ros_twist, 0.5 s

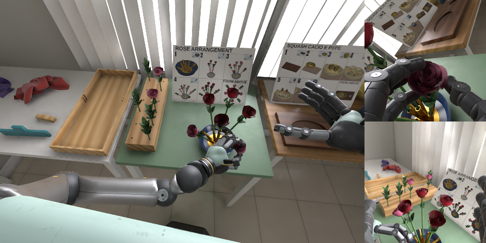R 461 -218 407, 54 84 -7, 84 -52 14, 126, tips 0 -75 145, 23 74 147, 0 74 147, -23 74 147. L 457 -126 182, 71 -65 -27, -63 -42 -66, 44, tips 0 32 145, 23 -9 147, 0 -30 146, -23 -12 146. Base. Camera 126 12 739, 59 11 -80, 18 -98 0

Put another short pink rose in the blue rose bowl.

right_twist: {linear: {x: 0.000, y: 0.000, z: 0.000}, angular: {x: 0.00, y: 0.00, z: 0.00}}
right_gripper: {position: 0.126}
right_thumb: {thumb_x: 0.000, thumb_y: 0.000, thumb_z: 0.000}
right_index: {index_x: 0.000, index_y: 0.000, index_z: 0.000}
right_middle: {middle_x: 0.000, middle_y: 0.000, middle_z: 0.000}
right_ring: {ring_x: 0.000, ring_y: 0.000, ring_z: 0.000}
left_twist: {linear: {x: 0.000, y: 0.000, z: 0.000}, angular: {x: 0.00, y: 0.00, z: 0.00}}
left_gripper: {position: 0.056}
left_thumb: {thumb_x: 0.000, thumb_y: 0.023, thumb_z: 0.001}
left_index: {index_x: 0.000, index_y: -0.020, index_z: 0.000}
left_middle: {middle_x: 0.000, middle_y: -0.025, middle_z: 0.002}
left_ring: {ring_x: 0.000, ring_y: -0.020, ring_z: 0.001}
cmd_vel: {linear: {x: 0.000, y: 0.000}, angular: {z: 0.000}}
